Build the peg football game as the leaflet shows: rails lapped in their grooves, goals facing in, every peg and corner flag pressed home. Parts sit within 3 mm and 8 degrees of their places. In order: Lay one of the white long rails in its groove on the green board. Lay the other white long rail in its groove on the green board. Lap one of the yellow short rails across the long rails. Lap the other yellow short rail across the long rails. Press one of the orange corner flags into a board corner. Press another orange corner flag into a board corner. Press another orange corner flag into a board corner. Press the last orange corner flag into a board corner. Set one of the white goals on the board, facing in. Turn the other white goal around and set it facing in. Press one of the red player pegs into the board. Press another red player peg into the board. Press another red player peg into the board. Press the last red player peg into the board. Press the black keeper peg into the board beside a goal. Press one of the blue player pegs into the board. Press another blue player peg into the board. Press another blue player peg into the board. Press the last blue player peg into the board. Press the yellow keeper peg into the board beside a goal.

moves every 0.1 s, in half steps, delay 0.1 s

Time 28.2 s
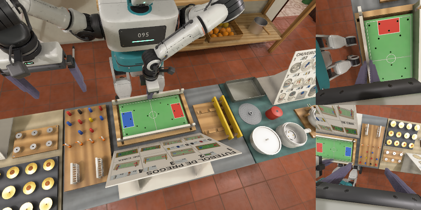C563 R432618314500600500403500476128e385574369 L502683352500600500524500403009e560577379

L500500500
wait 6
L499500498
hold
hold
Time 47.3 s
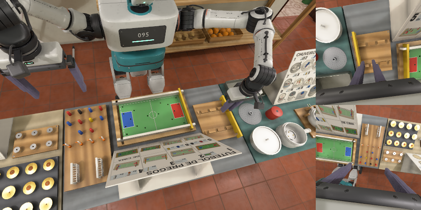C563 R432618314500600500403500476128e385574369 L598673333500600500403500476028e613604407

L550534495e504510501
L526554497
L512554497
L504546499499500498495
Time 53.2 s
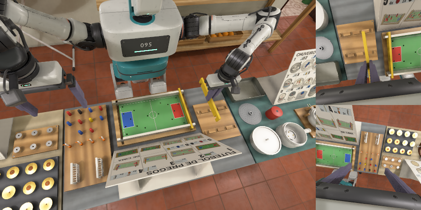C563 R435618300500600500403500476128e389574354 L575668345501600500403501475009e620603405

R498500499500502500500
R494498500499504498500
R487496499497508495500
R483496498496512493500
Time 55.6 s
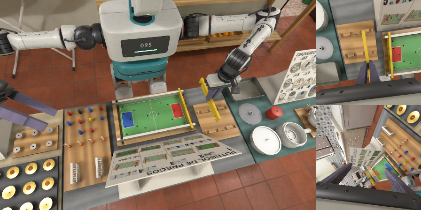C563 R431622292583552480470572562128e357624368 L575668345501600500403501475009e620603405

R550530495524498496500e517528454 Le500502500
R541542498524498506500e518516458
R533548500527498516500e520508456
R523552500522498521500e519494462
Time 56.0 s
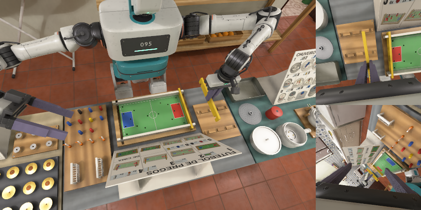C563 R441631291583555493469558575128e361632356 L575668345501600500403501475009e620602405

R511560501519500526500e517494469 Le499508502
R504556501518502530500e515488469
R498550499517504533500e519482468
R493546498513504534500e518476473 Le500500500
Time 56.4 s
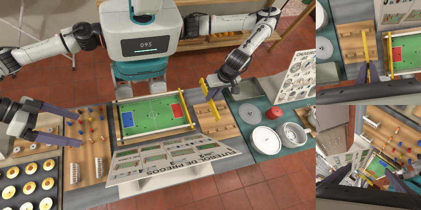C563 R443643291570572501459538583128e365629349 L575668345501600500403501475009e620601405

R487544497511506534500e515474478
R482534494509508535500e515474480 Le499506502
R478530495509510533500e516468481
R472524495507512533500e515472486
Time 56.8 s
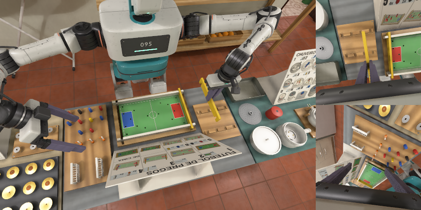C563 R440651290552585504456523587128e368625346 L575669345501600500403501475009e620602405

R469516493504510532500e513468486
R465512493502512532500e512468489
R463510493502512531500e511468493
R463506493501512529500e509472496
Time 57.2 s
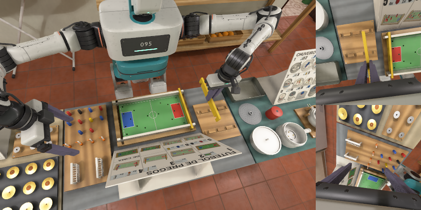C563 R432654289528596504461508592128e371617342 L575669345501600500403501475009e620602405

R463498493500512525500
R465496493498512523500e508474500
R467496494497512521500
R470492495499510519500e507478502
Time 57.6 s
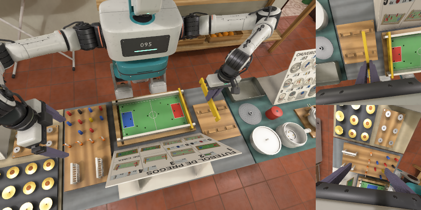C563 R425654288512599501468503595128e372613342 L575669345501600500403501475009e620602405

R474494496500510515500
R479494497499508511500e503484503
R483496498498504509500
R489496499498504507500
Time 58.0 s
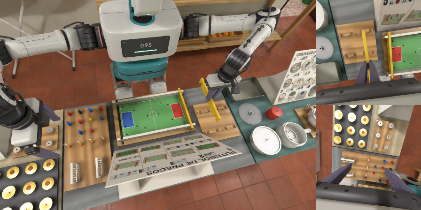C563 R419652287502600500474500597128e373609342 L575668345501600500403501475009e620603405

R494498500
R498500499501500502500
R500500500
hold
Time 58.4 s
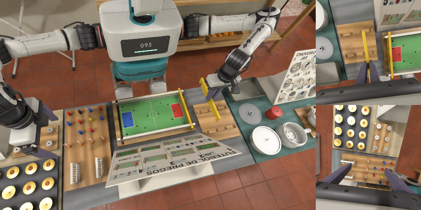C563 R418652287500600500476500597128e374608342 L575668345501600500403501475009e620603405

hold
hold
Le507516494
Le510532491
Le510536491
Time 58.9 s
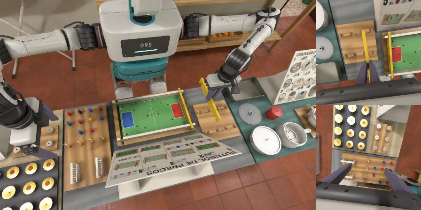C563 R418652287500600500475500597128e374608342 L575668345501600500403501475009e620604405

Le508534490
Le506532490
Le504532491
Le503532489
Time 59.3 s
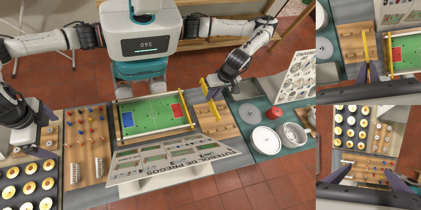C563 R418652287500600500476500597128e374608342 L575668345501600500403501475009e622611403

L498500499e503526487
L489500497
L476500494
L463500491
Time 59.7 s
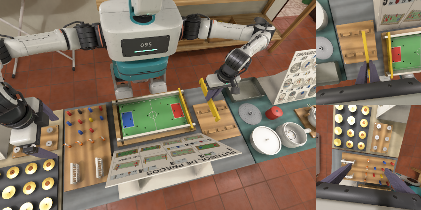C563 R418652287500600500475500597128e374608342 L574668345501600500403501475009e622617400

L449502488
L434502484
L423502481
L416502478
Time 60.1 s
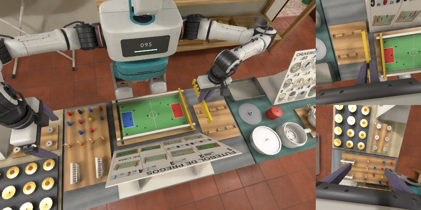C563 R418652287499600500476500597128e374608342 L563669342501600500403501475009e619614391

L413502477
L413502475e449480431
L413502475
L411502475
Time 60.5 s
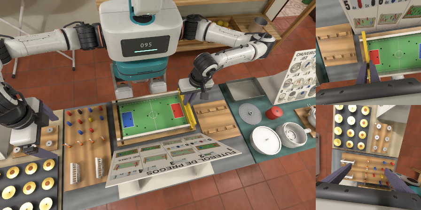C563 R418652287499600500476500597128e374608342 L542669337502600500403502475009e605609371

L412502477
L412502477
L412502477
L412502479e426486453
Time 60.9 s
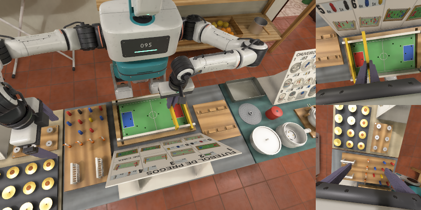C563 R418652287500600500476500597128e374608342 L525670333502600500403502475009e594608360

L414502479
L413502477
L411504475
L411502475
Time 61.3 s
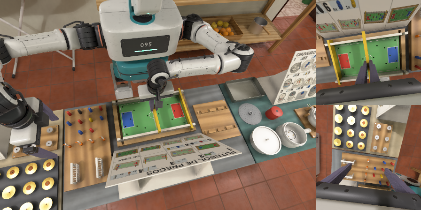C563 R418652287499600500476500597128e374608342 L503670328502600500403502475009e571606349

L413502477
L413502477e415498485
L413502477
L418500478
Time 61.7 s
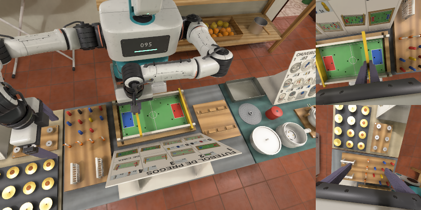C563 R418652287499600500476500597128e374608342 L486671323502600500403502475009e557606346

L429504479499502502500
L446512483
L466520490
L484520496
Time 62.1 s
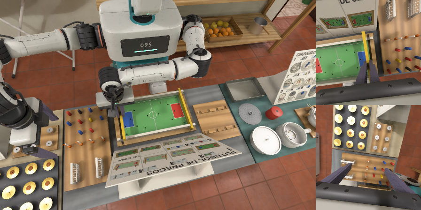C563 R418652287500600500476500597128e374608342 L471672319501600500403501476009e540608345

L496516499
hold
hold
hold
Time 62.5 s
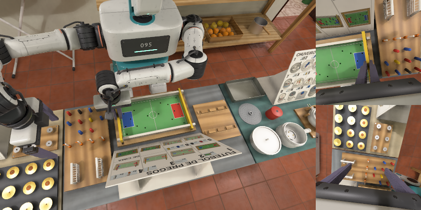C563 R418652287500600500475500597128e374608342 L469676319501600500403501476009e539610345

L500500500
L499504498
L499506498
L500508500
L500510500
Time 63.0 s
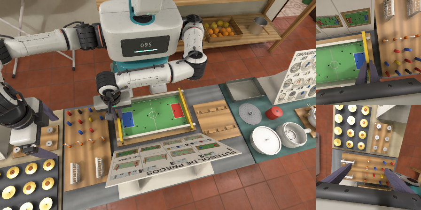C563 R418652287500600500476500597128e374608342 L469677319501600500403501476009e539611345

L500510500
L500510500
L500510500
L500510500
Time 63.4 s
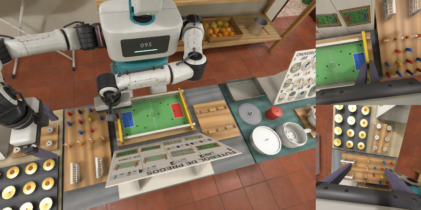C563 R418652287500600500476500597128e374608342 L469679319501600500403501476009e539612344

L502510499
L502510499
L500510500
L498510501
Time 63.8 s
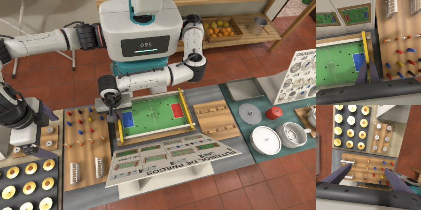C563 R418652287500600500476500597128e374608342 L469681319501600500403501476009e539613344

L498508501
L500506500499500498500
L500506500
L500506500
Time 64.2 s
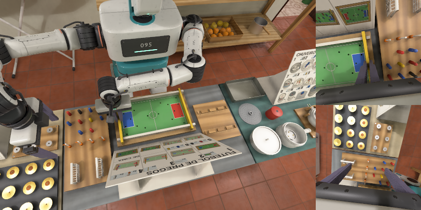C563 R418652287500600500476500597128e374608342 L469683319501600500403501476009e539614344

L500506500
L500506500
L500506500
L500506500
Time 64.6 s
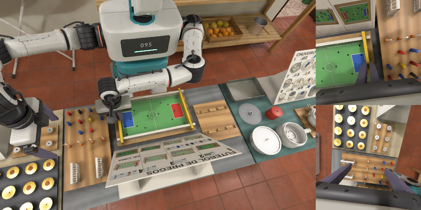C563 R418652287500600500476500597128e374608342 L469684319501600500403501476009e538615344

L500506500
L500506500
L500506500
hold
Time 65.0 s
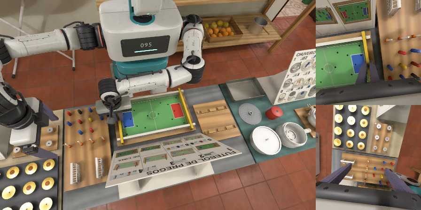C563 R418652287500600500476500597128e374608342 L469686319501600500403501476009e539615344

hold
L500502500500500500519
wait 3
L500500500
hold
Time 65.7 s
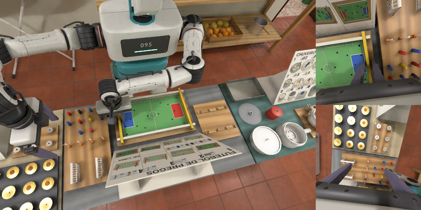C563 R418652287500600500476500597128e374608342 L469686319501600500403501476028e539616344

hold
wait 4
L502492499
L502482499
L500466500
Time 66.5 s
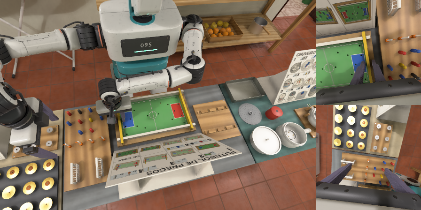C563 R418652287500600500476500597128e374608342 L469685319501600500403501476028e539615344

L500452500500500500505
L517440504501500502500
L539436508499500504506
L566450514499500504500
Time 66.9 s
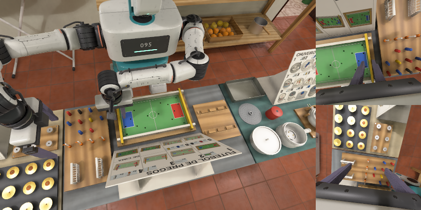C563 R418652287500600500476500597128e374608342 L471674319500600500403500476028e540611345

L581474518499500504500
L561490513e570492509
L524498506501500502500
hold
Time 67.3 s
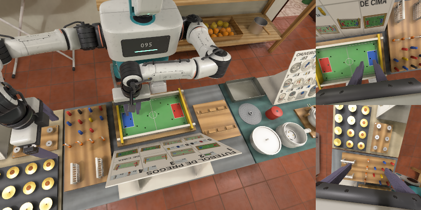C563 R419652287500600500475500597128e374608342 L485668322497600498403496476034e558607346

hold
hold
hold
hold
R500502500500500500493 L541494508501500502504
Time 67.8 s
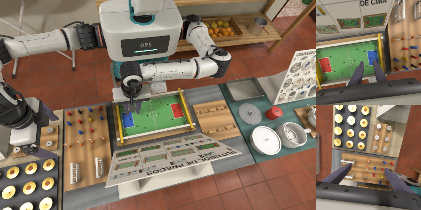C563 R418652287500600500476500597128e374608342 L485668322497600499403496476034e558607346

R500506500500500500476 L583488518500500506508
R502512499 L601488521498500509500
R500516500500500500460 L597490523498500507506e606506541
R498522499500500500460 L594492521500500506500
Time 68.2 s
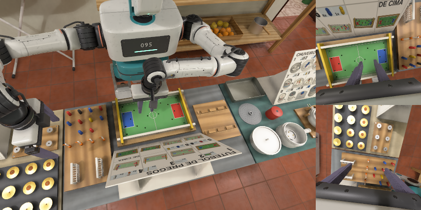C563 R418654287500600500475500597105e373609343 L504666326491600497403491476046e580609352

R498524499500500500460 L597490523500500506504
R500526500500500500460 L601492521500500506500
R500530500500500500460 L598492520500500506504
R498534501500502500476 L596490521500500506500e577514575
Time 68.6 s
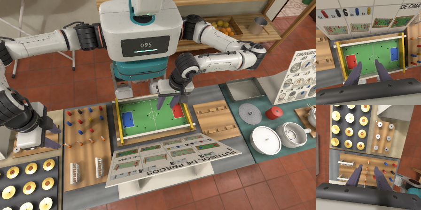C563 R418659287500600500475500597036e372610343 L523664329486599496404486476054e596612361

R499538498499502498496 L597490523500500506504
R500540500 L597488523500500506500
R502542499 L598490520499500504504
R500542500 L598490520499500504500
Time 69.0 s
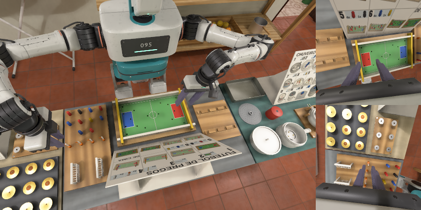C563 R418667287500600500476500597022e371613343 L544662334481598494405480476062e613616379

R500542500 L598492520500500506504
R500540500e497504503 L598492520500500506500
R500538500 L598490520500500506504
R500530500 L598490520500500506500
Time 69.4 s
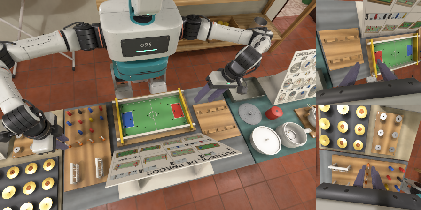C563 R418677287500600500476500597022e370616344 L566660338475597493406474477070e622621398

R499524502 L596492521500500506503
R500516500 L592492520499500504500
R500510500 L583492518499500504503
L570494515499498504500
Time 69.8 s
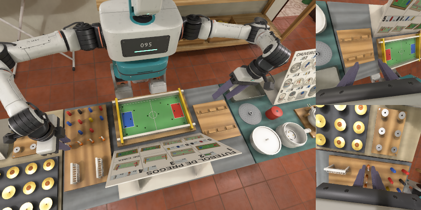C563 R418681287500600500476500597022e370617344 L586658342470595492408469477076e625624412

L554494511499498502500
R500500500 L537496507
L524498504500500500500
hold
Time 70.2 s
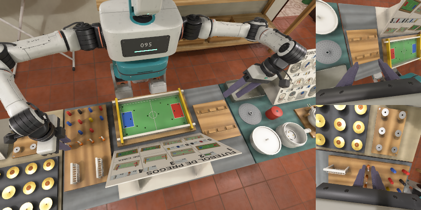C563 R418682287500600500476500597022e370617344 L597657344468594491409467477076e626625418

L504500501
hold
hold
R500500500500500500478
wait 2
